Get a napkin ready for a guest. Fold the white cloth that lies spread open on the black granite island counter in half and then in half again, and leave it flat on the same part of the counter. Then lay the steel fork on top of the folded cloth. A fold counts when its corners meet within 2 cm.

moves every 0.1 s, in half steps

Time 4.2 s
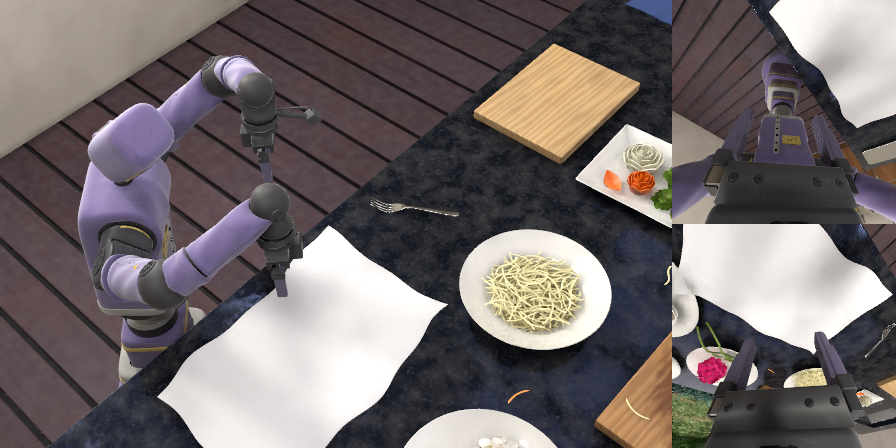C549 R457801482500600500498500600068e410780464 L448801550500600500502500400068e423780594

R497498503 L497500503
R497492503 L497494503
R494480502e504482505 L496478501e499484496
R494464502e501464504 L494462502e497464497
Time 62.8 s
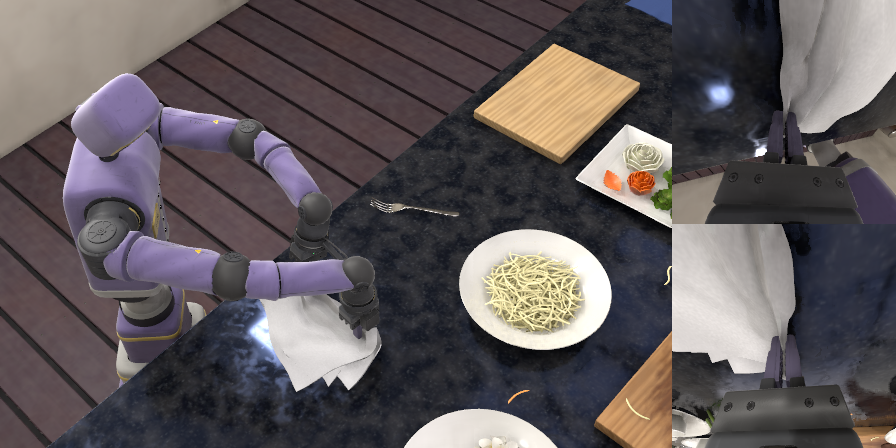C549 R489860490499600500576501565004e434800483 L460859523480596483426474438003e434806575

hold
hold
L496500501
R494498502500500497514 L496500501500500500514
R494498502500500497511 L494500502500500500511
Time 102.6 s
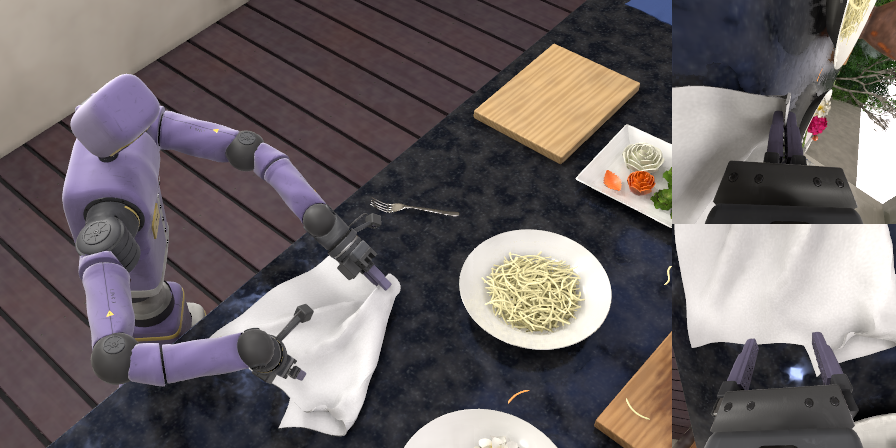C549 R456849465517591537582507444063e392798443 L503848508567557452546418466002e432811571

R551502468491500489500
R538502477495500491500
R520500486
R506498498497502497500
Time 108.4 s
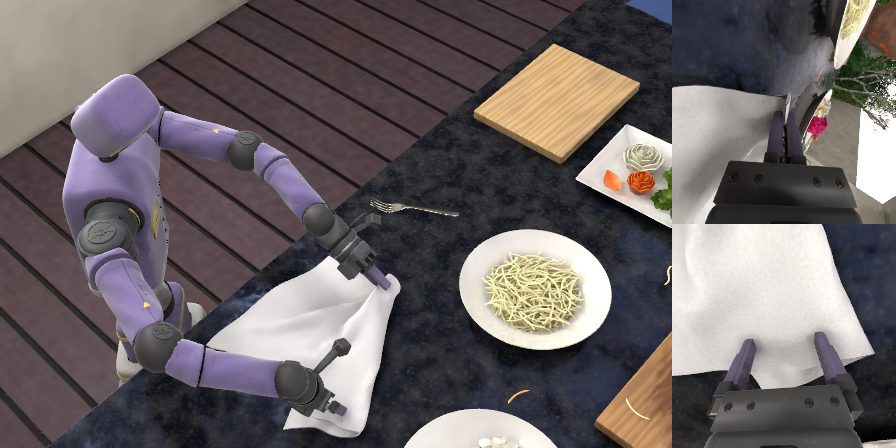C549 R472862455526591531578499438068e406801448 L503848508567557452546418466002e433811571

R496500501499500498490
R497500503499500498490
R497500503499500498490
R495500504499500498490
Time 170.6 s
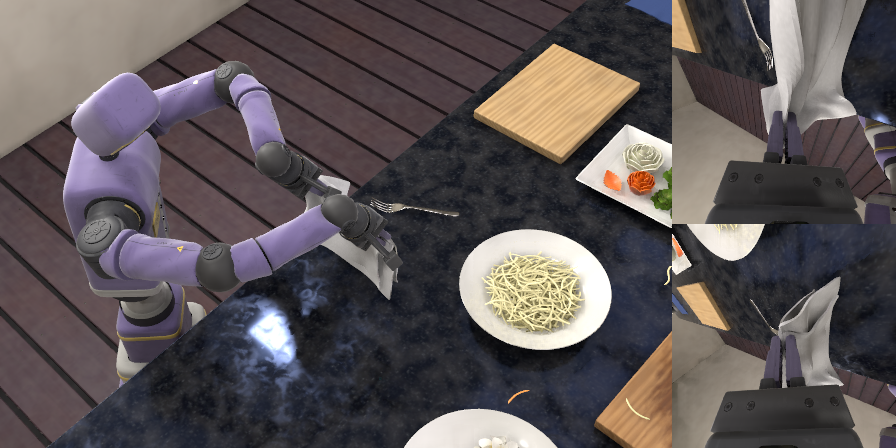C549 R503820516541584537437555445004e431787478 L473820550541584536437554445003e430776585

hold
hold
hold
R481514487 L482514491
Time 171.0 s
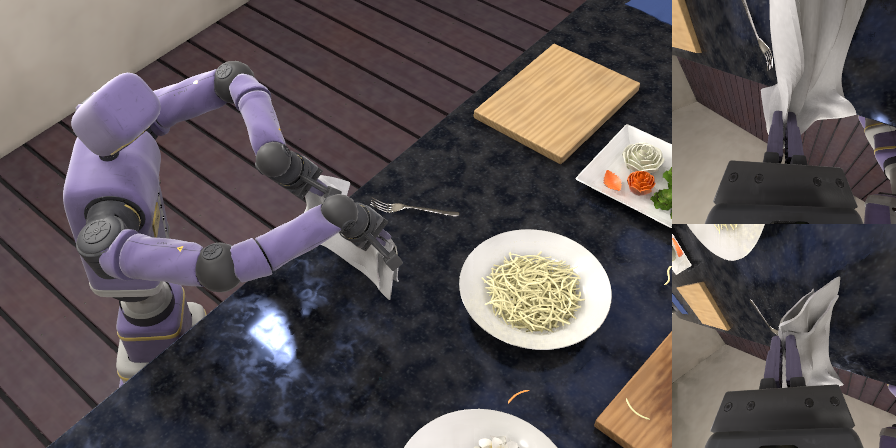C549 R502820516541584537437555445004e431787478 L472821550541584536437554444003e430776585

R466530474 L467528478
R454538463497500500500 L454536466
R446542457497500503500 L447542458498500501500
R443546453497500505500 L443544456497500505500
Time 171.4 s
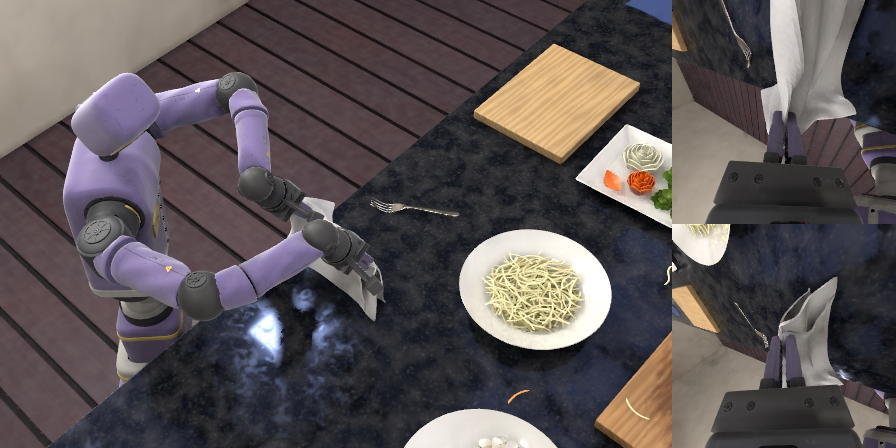C549 R492829507540584536436554445004e424790465 L463829541541584535437554444003e431780580

R443546453494500505500 L442546458494500508500
R443548456494500505500 L444548458494500508500e502522462
R443550456495498507500 L444548458494500508500
R445552455494498508500 L444550458492500509500
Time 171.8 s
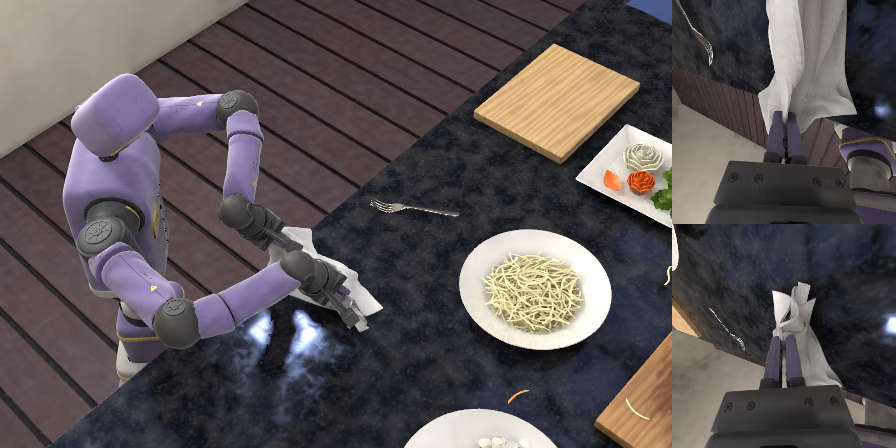C549 R481840497537587533434549443004e415794455 L451840531536588531434548442003e432784572

R446552457492500509500 L446552459492500509500
R447554458492500509500 L447554461492500509500
R450554458492500509500 L448554462490500510500
R454550463492500509500 L452550464490500510500
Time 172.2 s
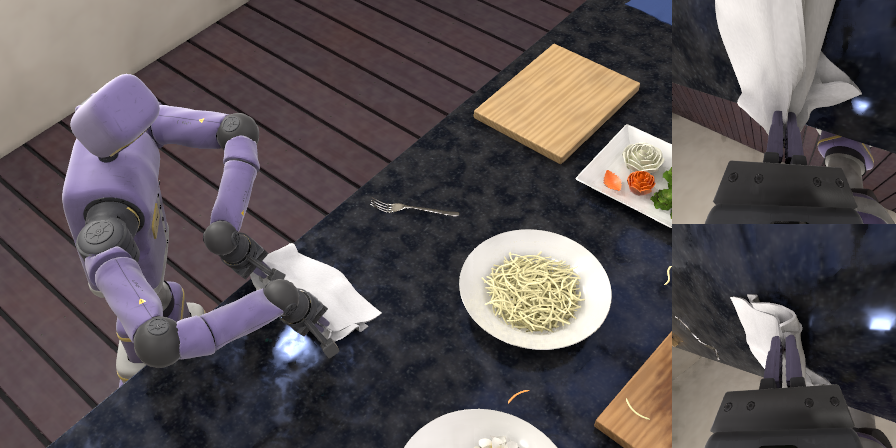C549 R470852488532591528431542441004e407798449 L440852522530592526431540439003e432792564

R458546468491498508500 L459544469493500511500
R466538474492498506500 L465536477494500508500
R472530479495500507500 L472528482494500508500
R483516488495500504500 L481518490
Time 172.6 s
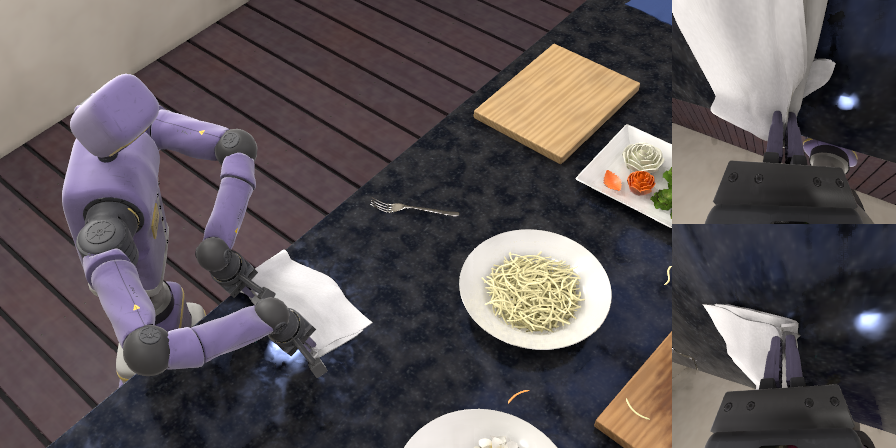C549 R464860482527593524430537439005e403800447 L434859517525594522429533438003e430798560

hold
hold
hold
R493498498 L493498501497500503500
R491496495 L490496498
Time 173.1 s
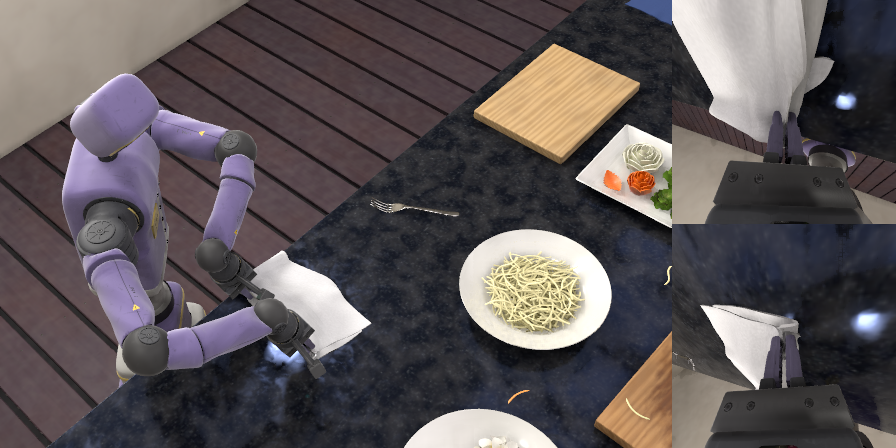C549 R463860482527593524430536439005e402800446 L434859516524595521429532437003e430799559

R488496492 L486496493498500504500
R485498489 L482496491497500505500
R484500490 L482500491495500507500
R484500490 L484502493495500507500
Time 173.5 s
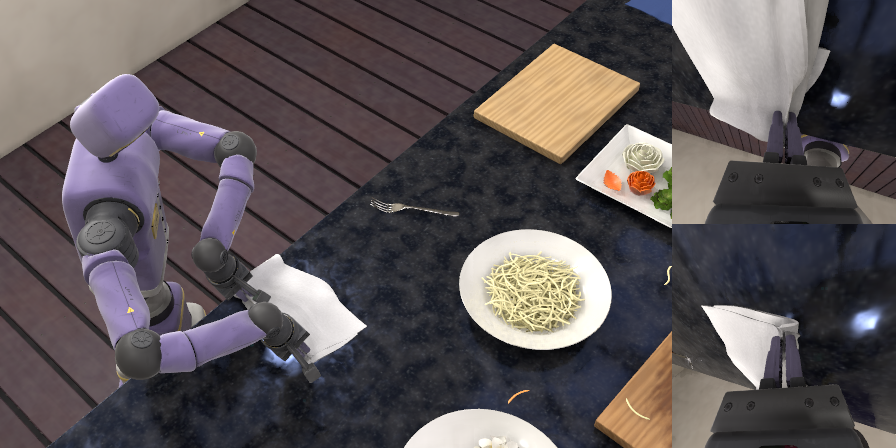C549 R461859480527593524430536439005e399800445 L431859514521596519428528437003e430799559

R484500490 L484500493497500505500
R486500493 L486500493495500504500
R492500496 L490502498
R496500498
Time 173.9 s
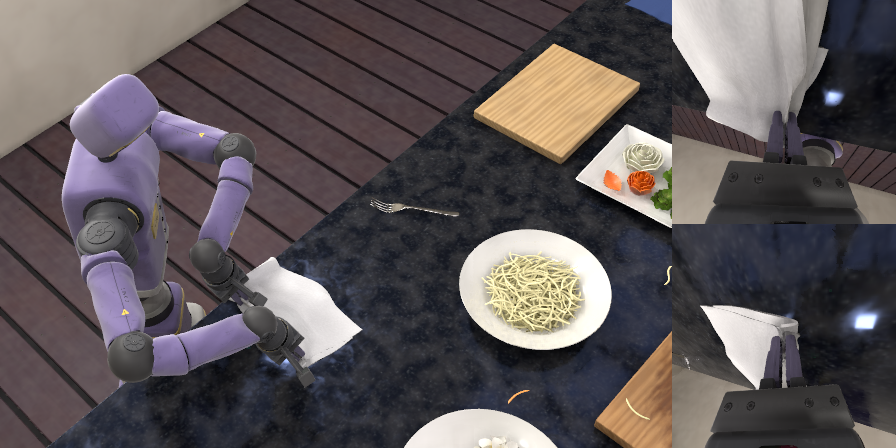C549 R459860478527593524430536439005e396800444 L429859512519597516427525436003e430800558

L497500503500500503500
hold
hold
R504474507500500500500 L503478510505502496500
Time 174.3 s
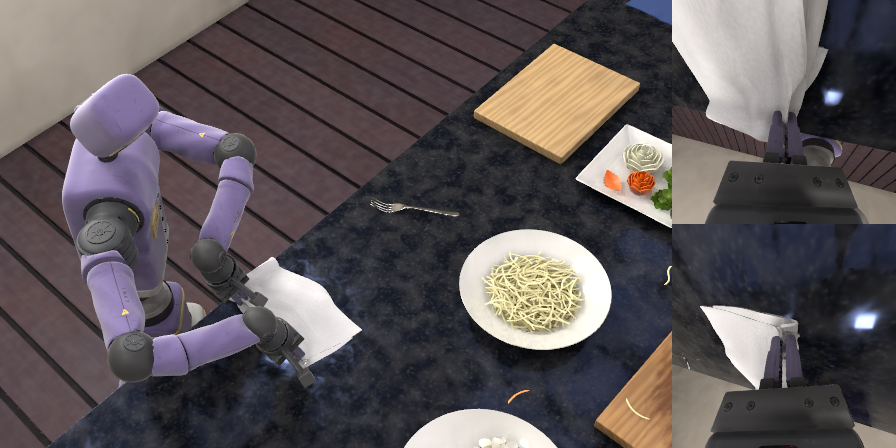C549 R459860478527593524430536439005e396800444 L429859512518597516427524436003e430800558

R514450514502502499500 L515454518508502491500
R524434519502504496500 L526438525511502485500e501456504
R529424523503504495500 L534428529514504483500e495446504
R533420522506506492500e522476511 L540424529516506482500e497470500
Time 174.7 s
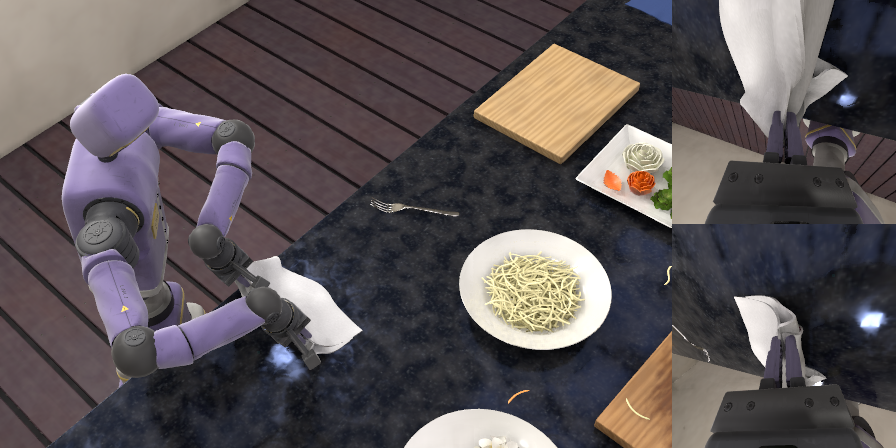C549 R464846481530592525429539441004e399798445 L435846516528593523429536440003e430790560

R535420518508508488500 L544424528516508482500e494454508
R536424515511510485500 L549426527514510483500e490444510
R537428513512512483500 L553428526514512483500
R544436513513514479500 L560436526515514480500
